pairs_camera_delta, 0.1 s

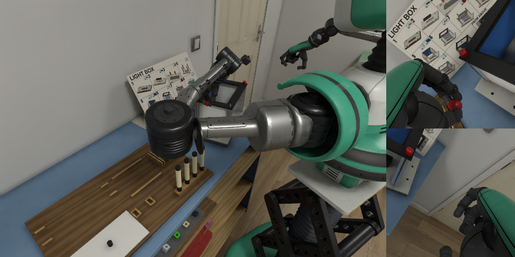R 467 -285 1054, 0 80 61, -77 -38 51, 30, tips 16 16 107, 16 78 108, 7 43 74, -10 40 66, -21 39 60. L 56 -103 851, 0 79 61, 61 48 -63, 8, tips 15 -33 124, 25 -55 126, 7 -56 125, -10 -43 56, -22 -42 51. Base. Camera 1554, -1 -80 -60

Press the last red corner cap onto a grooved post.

R: position x=+0 y=+0 z=+0 rotation rx=+0.0 ry=+0.0 rz=+0.0 grip=+1 thumb thumb_x=+0 thumb_y=+0 thumb_z=+0 index index_x=+0 index_y=+0 index_z=-1 middle middle_x=+0 middle_y=+0 middle_z=+0 ring ring_x=+0 ring_y=+0 ring_z=+0 little little_x=+1 little_y=+0 little_z=-1 | L: position x=+41 y=-14 z=+20 rotation rx=+0.0 ry=+4.4 rz=+3.3 grip=-8 thumb thumb_x=+2 thumb_y=-19 thumb_z=-7 index index_x=-3 index_y=+10 index_z=-4 middle middle_x=-1 middle_y=+10 middle_z=-4 ring ring_x=+0 ring_y=+0 ring_z=+0 little little_x=+0 little_y=+0 little_z=+0 | base forward=+0 left=+0 turn_left=+0.0
